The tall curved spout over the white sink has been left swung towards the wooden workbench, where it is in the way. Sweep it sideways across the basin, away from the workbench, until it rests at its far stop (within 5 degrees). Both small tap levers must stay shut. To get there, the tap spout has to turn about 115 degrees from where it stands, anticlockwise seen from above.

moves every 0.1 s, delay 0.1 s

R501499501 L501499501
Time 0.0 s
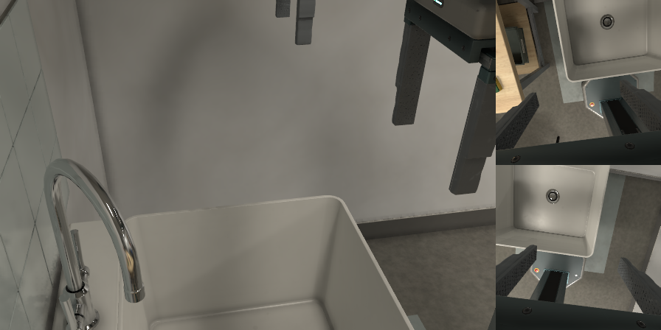C533 R518569468500600500483499599128e524521550 L548570371499600500483500599128e591522302

L498501500500500501500
L493504499500501502500
L482511497500502506500
L470518494500504510500
L456525492501506514500
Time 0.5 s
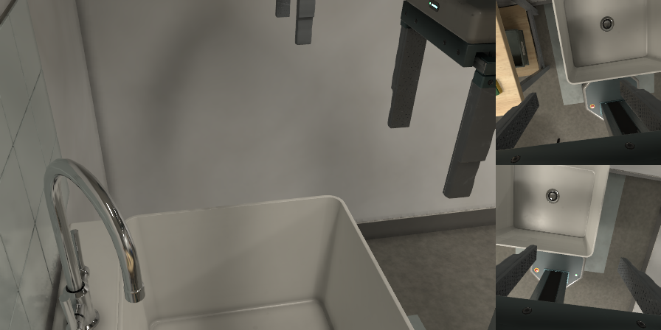C533 R518568468500600501483499599128e524521550 L545572371496600500485499599128e591524301

L446531489501508518500
L439534489501509521500
L436536489501509523500e506530492
L436534491501509524500e507530492
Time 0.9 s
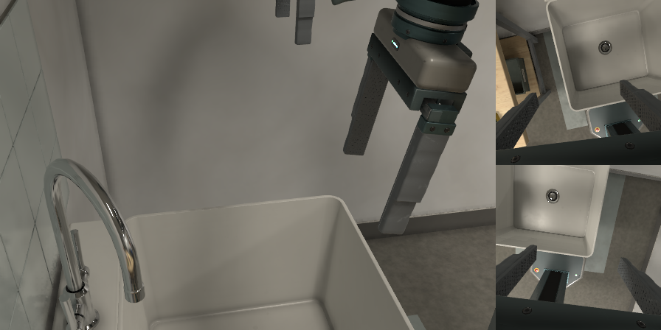C533 R518569468500600501483499599128e524521550 L527582367478598503494496600128e592533299

L438533492502509525500e508531493
L441530494502510525500e509532493
L444528495502510525500e509532494
Re499504499 L448526497501510525500e509531495
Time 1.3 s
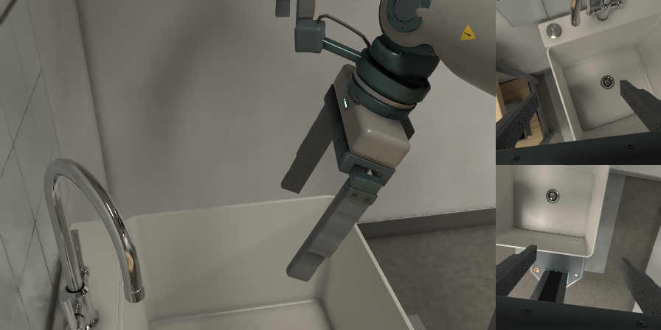C533 R518568468500600501483499599128e524520550 L507593365455589508505493600128e594543297

L451523498501509525500
L454520501501509525500
L458518503502510525500
L461516505502510525500
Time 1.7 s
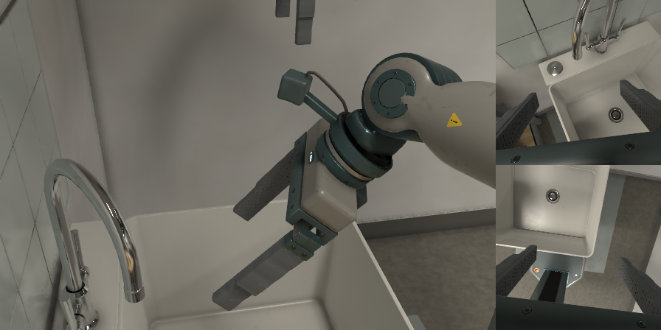C533 R518569468500600501483499599128e524521550 L491601364435574515517495598128e597552296

L465514506502510525500
L472510507501508522500
L480506506501507517500
L489502505501504511500
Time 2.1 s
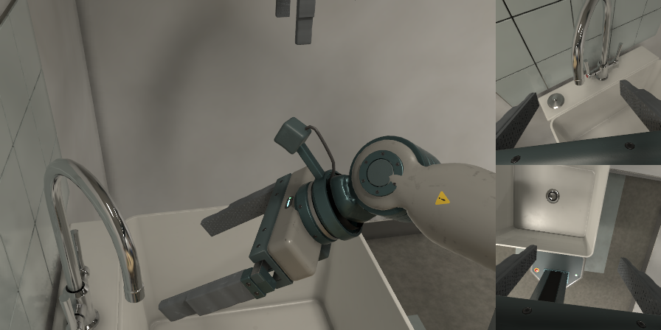C533 R518568468500600501483499599128e524521550 L479606366420556524528499596128e599562296

hold
L499500502500501503500
hold
L501499501500500501500
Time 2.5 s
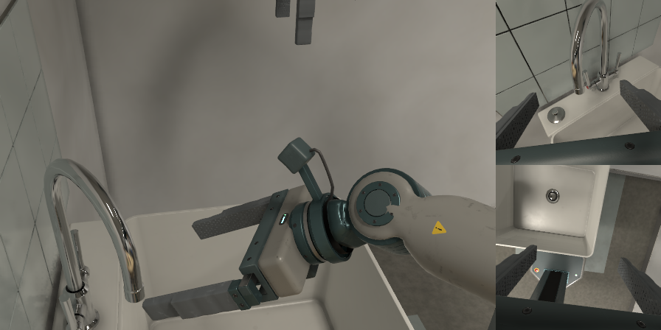C533 R518568468500600501483499599128e524521550 L477607366417550527531501595128e599564296

hold
hold
hold
hold
hold
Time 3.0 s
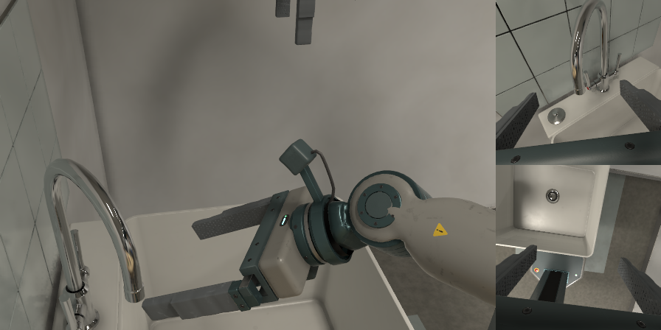C533 R518569468500600501483499599128e524521550 L477607367417549527531500595128e600564296

L501498502
L502498502
hold
L502498502
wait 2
L495502504500500500460
L488506507500500500460
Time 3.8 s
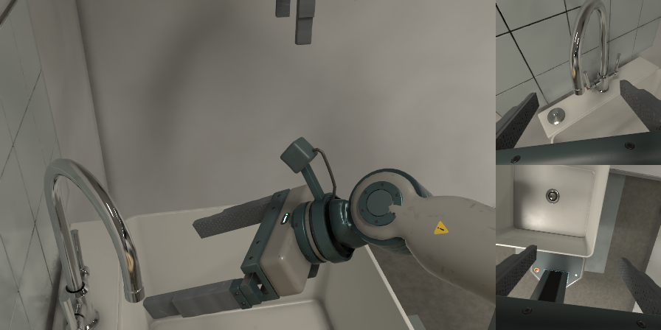C533 R518568468500600501483499599128e524521550 L477607367417549527531500595111e599564296

L477512511500500500460
L469517514500500500469e468510517
L464520515
L462521515
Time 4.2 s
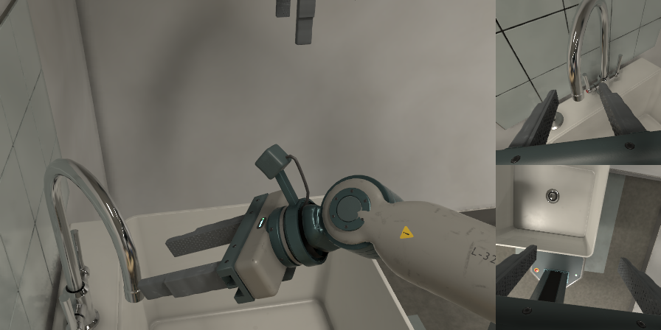C533 R518569468500600501483499599128e524521550 L469611370417549527531500595065e591567301

L465520514
R502499501 L469518513
L477513510
L484508507
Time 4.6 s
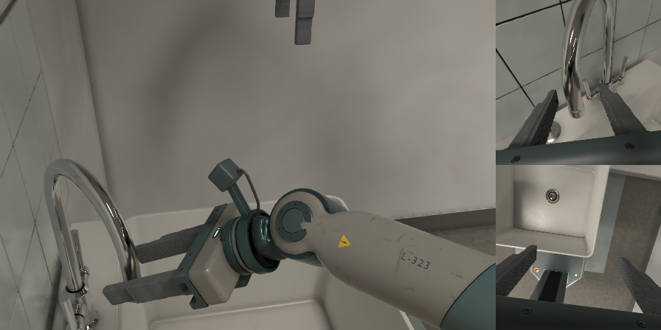C533 R518569468500600501483499599128e524521550 L458618374417549527531500595065e582571307

L491504504
hold
hold
hold
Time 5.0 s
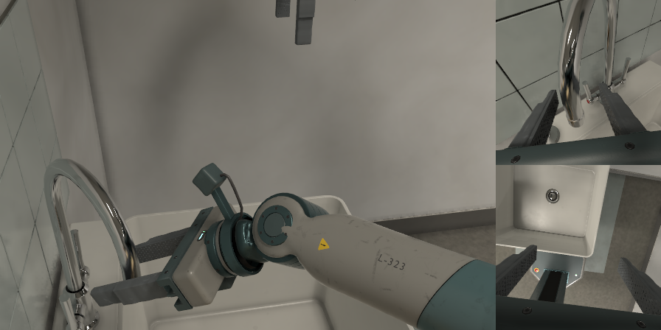C533 R518569468500600501483499599128e524521550 L455619375417549527531500595065e580572309

hold
L502499501500500500460
L502499501500500500460
L501498501500500500460
L501498501500500500481
hold
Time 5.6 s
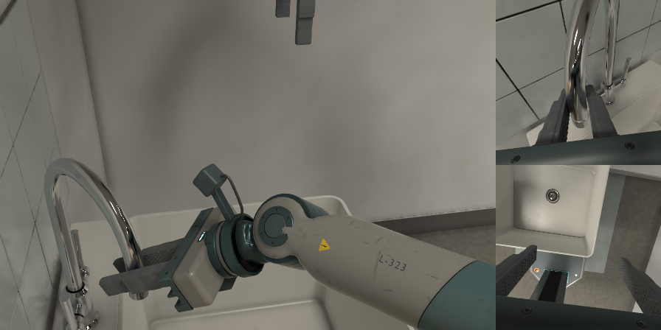C533 R518569468500600501483499599128e524521550 L455619375417549527531500595023e580572309

hold
L503499503
L506499507500499500493
L512498515
L520498526500499500500
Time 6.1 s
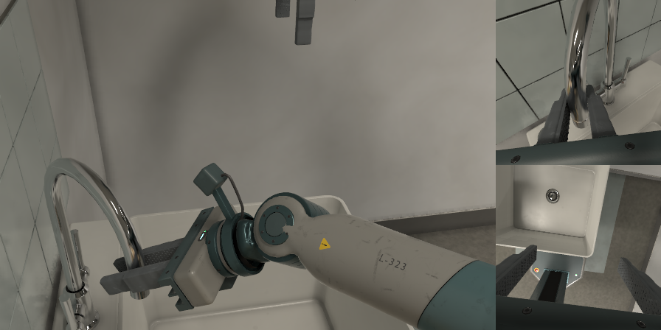C533 R518569468500600501483499599128e524521550 L456619376417550526530500596023e580573309

L526498538500499500500
L528498549500498501500e491519514
L527498557500497501500e484521521
L522499562500497501500e477522528
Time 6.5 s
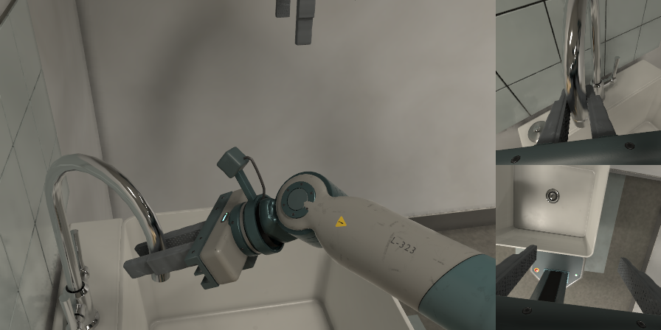C533 R518568468500600501483499599128e524521550 L464619386416549523527501596023e579579312

L516499565500497500504e470522535
L510499566500497500500e466521542
L503499567500497500500e462520548
L496499566500496500500e460517554
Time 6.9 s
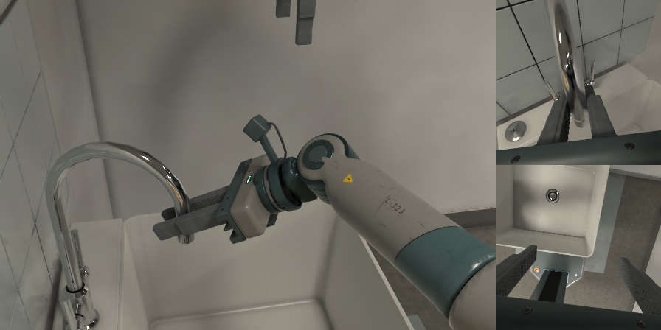C533 R518569468500600501483499599128e524521550 L468619406415549520523500597023e570586324

L489499565500496500500e460514557
L483498563500496500500
L476498560500497500500
L470498557500497500500
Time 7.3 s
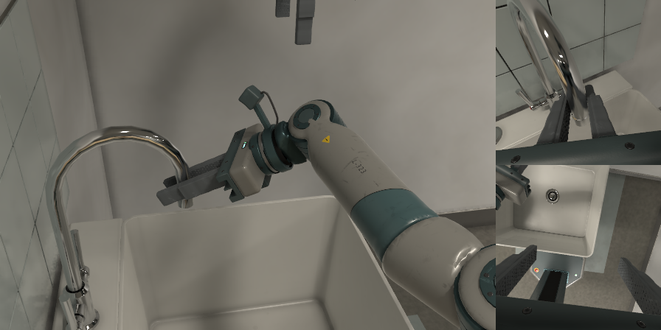C533 R518569468500600501483499599128e524521550 L464619426414549516518500598023e557590342

L464498553500497500500e468499562
L459498549500497500500e471495561
L458498542500497501500e475492557
L459498535500498501500
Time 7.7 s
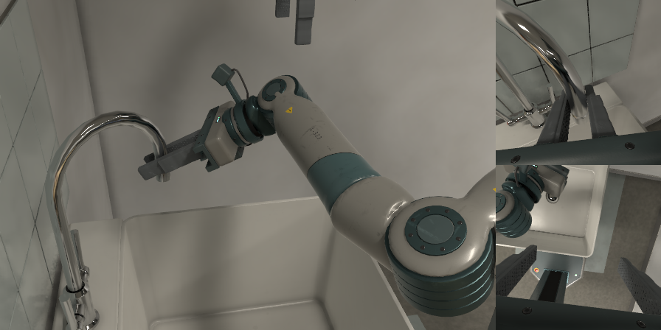C533 R518569468500600501483499599128e524521550 L450619444414550511513500599023e548589362

L463498527500498501500
L469498521
R502499500 L477499516
L484499512500500500500
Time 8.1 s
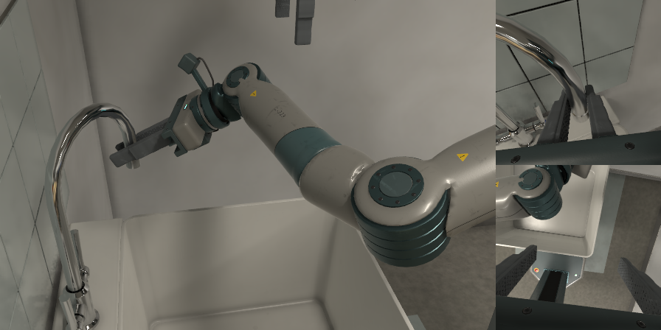C533 R518569468500600501483499599128e524521550 L440619450414549509510500599023e544587374

L491498510
R500500502 L492498510
L492498511
hold
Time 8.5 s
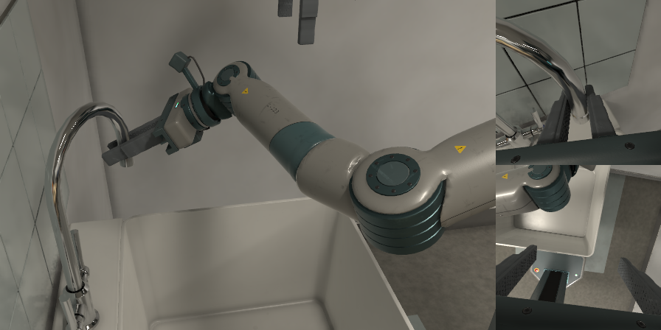C533 R519568467499600501483499599128e524521550 L438619450413549508509500600023e544587376

hold
hold
L499498508499502500540
L501497504499501500540
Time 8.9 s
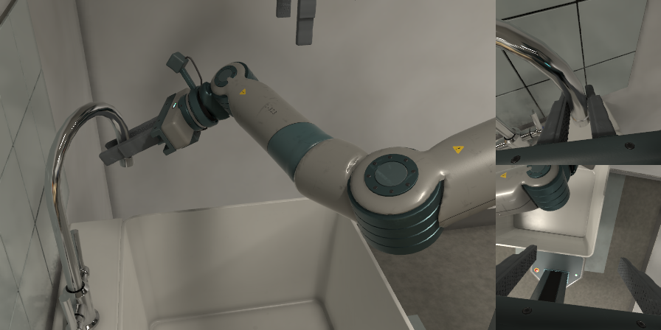C533 R518569467500600501483499599128e524521550 L437619450413549508509500600023e543587376

L505496501499502500540
L511494495499504500540
L520489491500508500540e503494472
L527485489500512500528
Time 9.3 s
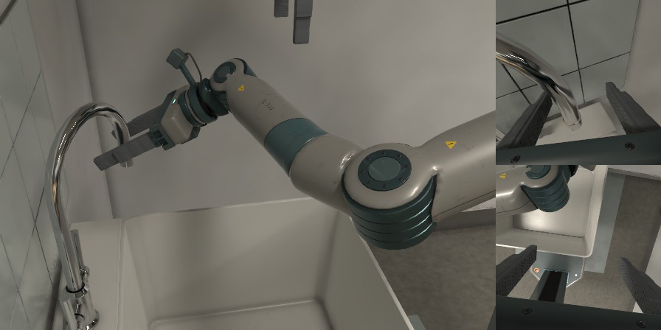C533 R518569469500600500483500599128e524521550 L438618453414549511513501599111e543587373

L533482487500516500500
L536480487500519500500
R500499503 L536478485500521500500
L536478480500522500500
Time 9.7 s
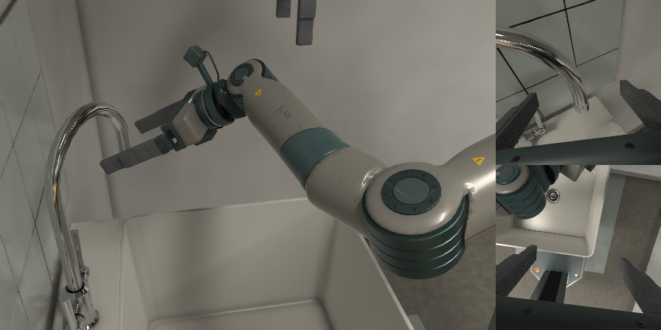C533 R518569468500600501483499599128e524521550 L448613448417549525529501596128e547583356

R501499501 L534479472500523500500e522469436
L532480467500522500500
L525484468501518499500
L518488475501513499500
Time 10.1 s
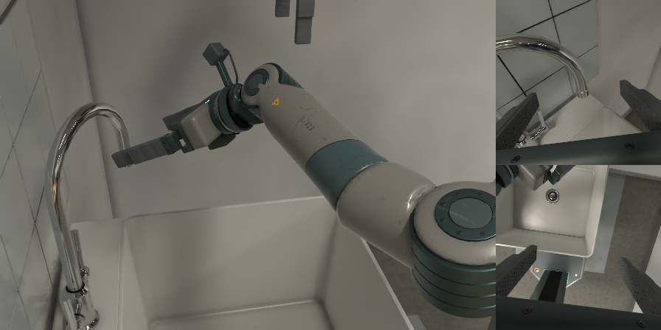C533 R518569468500600500483500599128e524521550 L458607440425549544551502586128e554574337

L510493485
hold
L503498499
hold
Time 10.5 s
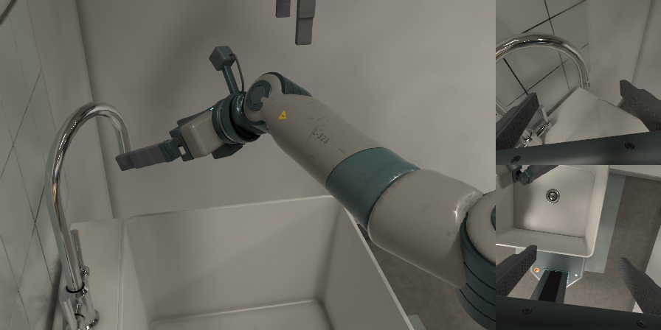C533 R518569468500600501483499599128e524521550 L461605435429549551558500581128e557570331

hold
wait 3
L501499499
hold
hold
